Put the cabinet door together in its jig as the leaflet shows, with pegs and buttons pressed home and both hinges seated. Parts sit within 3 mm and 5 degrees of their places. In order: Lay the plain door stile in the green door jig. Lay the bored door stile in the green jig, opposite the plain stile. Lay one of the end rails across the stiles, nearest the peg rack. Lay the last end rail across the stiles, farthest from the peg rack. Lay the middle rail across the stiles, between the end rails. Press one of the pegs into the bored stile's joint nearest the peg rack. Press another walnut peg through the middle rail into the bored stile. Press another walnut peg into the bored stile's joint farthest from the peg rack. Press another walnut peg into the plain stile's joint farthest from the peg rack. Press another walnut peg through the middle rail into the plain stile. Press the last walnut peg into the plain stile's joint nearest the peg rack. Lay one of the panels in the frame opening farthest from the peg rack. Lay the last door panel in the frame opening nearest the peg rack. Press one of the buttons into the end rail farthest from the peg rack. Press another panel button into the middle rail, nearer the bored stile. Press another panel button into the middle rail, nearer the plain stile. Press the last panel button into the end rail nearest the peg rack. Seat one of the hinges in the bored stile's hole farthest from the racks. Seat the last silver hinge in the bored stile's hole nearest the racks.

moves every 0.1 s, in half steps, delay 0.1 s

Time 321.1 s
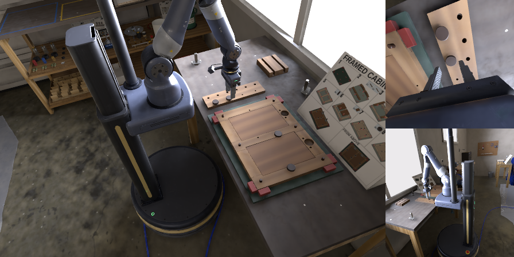C547 R525701483500600500470500595046e504560477

hold
hold
hold
hold
R502500499
hold
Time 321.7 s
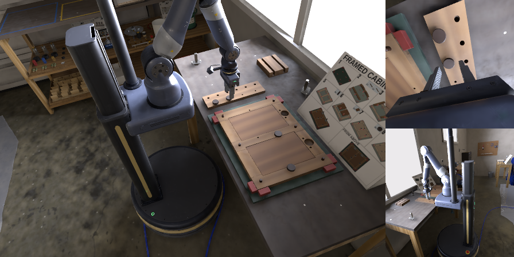C547 R525701483500600500470500595046e504561477

R501500497
hold
R499500498
hold
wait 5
R499502498
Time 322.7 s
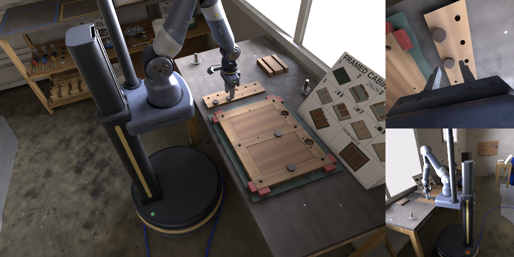C547 R526701483500600500470500595046e505561477

R499508498
R499512498
R499512498
R498514497
R498514497
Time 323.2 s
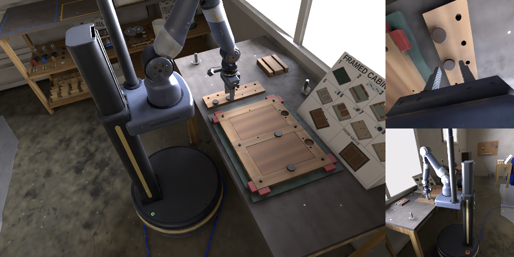C547 R525704483500600500470500595046e508563478

R499510498
R500506500
hold
hold
R499500498
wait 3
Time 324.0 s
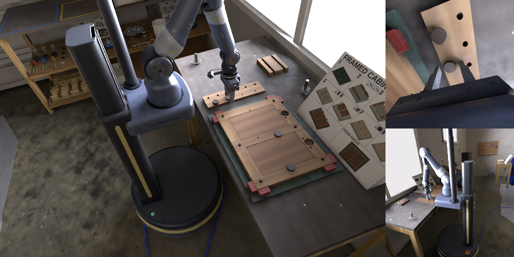C547 R525706483500600500470500595046e509565478

R499500498500500500460
R499500498500500500460
R500498500500500500460
hold
hold
R499500498
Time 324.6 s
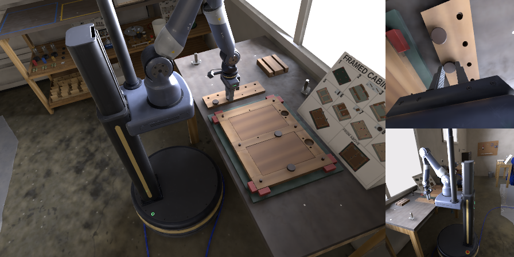C547 R525706483500600500470500595028e509564478

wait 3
R498492501
R498482501
R497472499
R499464498
R502458495
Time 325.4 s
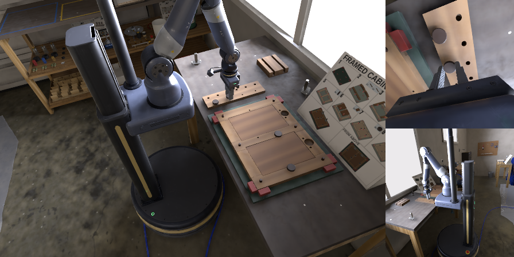C547 R525701483500600500470500595028e504560477

R504456486
R511462462
R519470436
R527484421
R529496417
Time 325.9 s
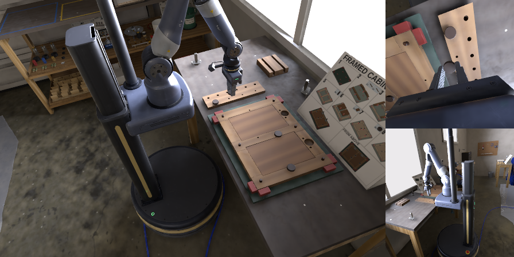C547 R528692473500600501470499595028e497555467

R529502417
R528502415
R525502415
R526500416
R529498417
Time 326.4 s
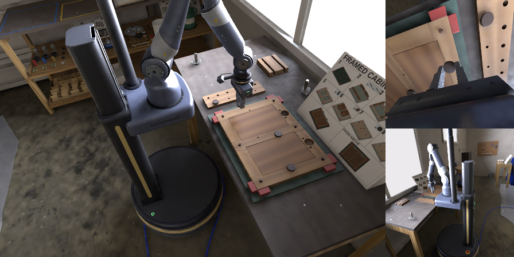C547 R537692448500600501470499595028e501557454

R527498421
R527500418
R528502415
R527510418
R526516424
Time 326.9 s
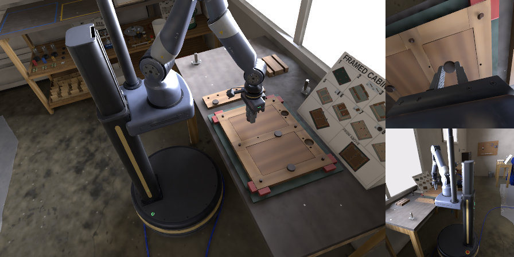C547 R544693426500600500470499595028e504562441

R520522441
R512522461
R506514483
hold
hold
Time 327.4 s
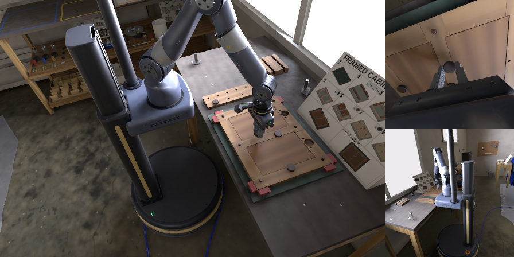C547 R548697416500600500470500595028e508567435

R498498501
hold
hold
hold
R498498501
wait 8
R498500501
R500504500
R500506500
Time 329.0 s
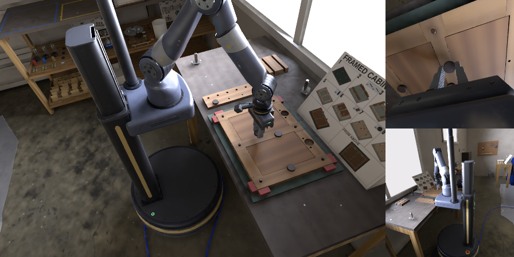C547 R547697416500600500470500595028e508567435

R500506500
R500504500
R500504500
R500504500
R500504500
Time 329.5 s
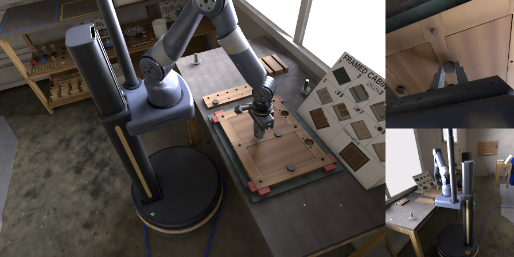C547 R548699416500600500470500595028e509568435

R498504501
R498504501
R500504500
R500504500
R500506500
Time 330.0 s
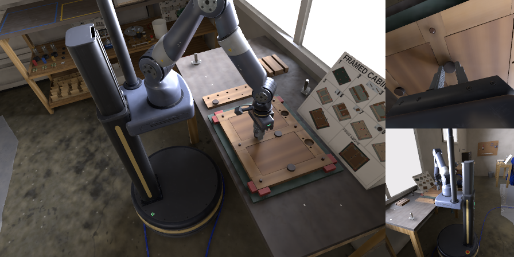C547 R548700416500600500470500595028e510568435

R498506501
R498504501
R498504501
R498506501
R498506501
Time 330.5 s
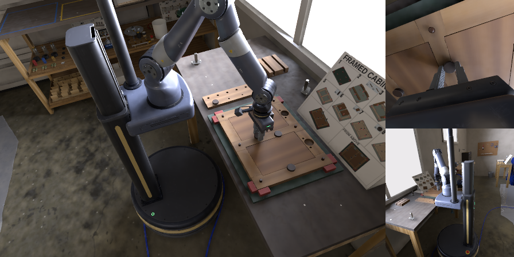C547 R548702416500600500470500595028e511569434

hold
R498502501
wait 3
R497504502
R497508502
R497512502
hold
hold
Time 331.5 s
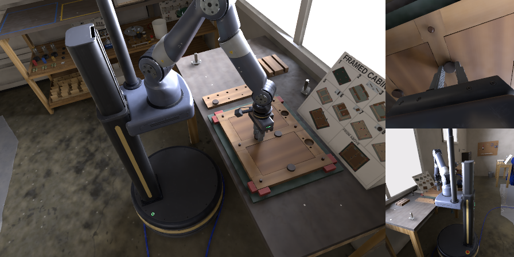C547 R548702416500600500470500595028e511570434

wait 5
R497514502
hold
hold
R498502501
R498504501
R498502501
R498498501
R497496502
R497494502
hold
R498494501
hold
R498494501
hold
hold
hold
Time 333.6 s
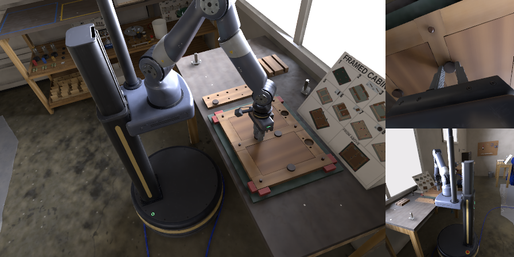C547 R548702416500600500470500595028e511569434

hold
hold
hold
hold
R498498501
hold
hold
hold
R498498501
hold
hold
hold
R498498501500500500518
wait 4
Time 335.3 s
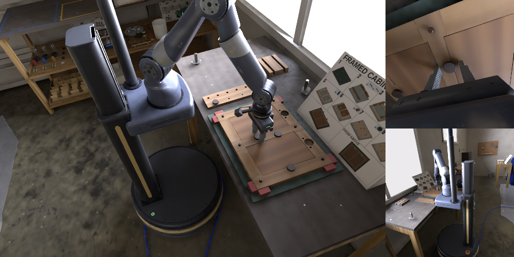C547 R548702416500600500470500595046e511569434

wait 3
R498490501
R499476503
R497464506
R492458514
R475468537
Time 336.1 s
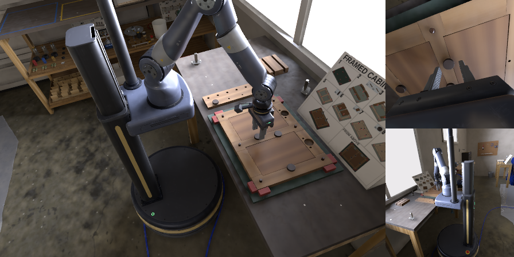C547 R547695418500600500470500595046e507565437

R457482563
R449492577
R448498580
R449502577
R446502576
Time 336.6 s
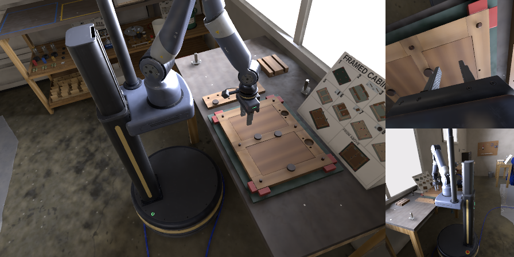C547 R535693437500600499470501595046e501558448

R449502572
R449502572
R450502574
R451502576
R450502574
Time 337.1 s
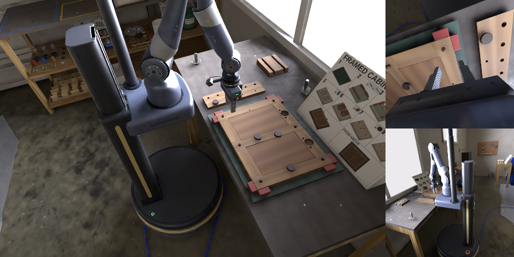C547 R520694460500600499470501595046e497554459

R450504574
R452514570
R454526569
R465532552
R477528533
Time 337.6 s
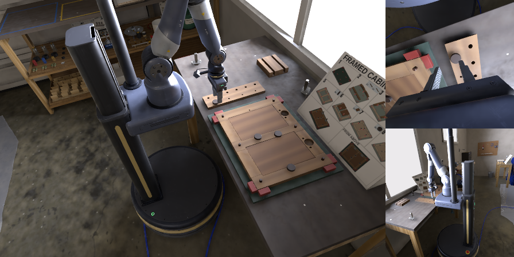C547 R509699476500600499470501595046e499556473

R488516516
hold
R500500500
hold
hold
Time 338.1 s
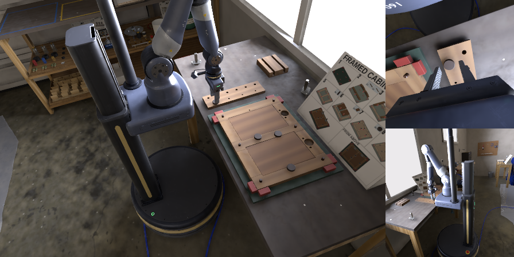C547 R508701478500600500470500595046e501558476

hold
R502500499
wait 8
R502504499
R503508498
R503510496
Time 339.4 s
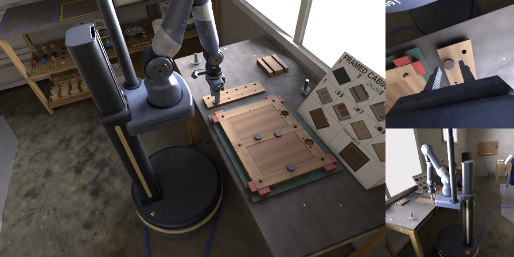C547 R509702478500600500470500595046e502559476

R501512497
R501514497
R499514498
R499510498
R500506500
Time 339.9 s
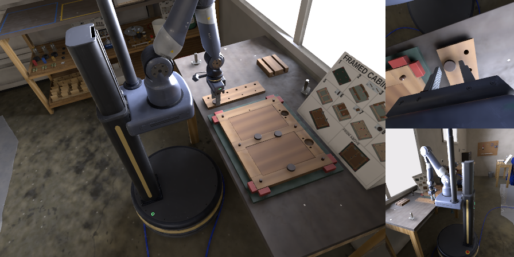C547 R509705478500600500470500595046e507562477

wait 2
R499500498
hold
R499500498500500500460
R500500500500500500460
R500500500500500500460
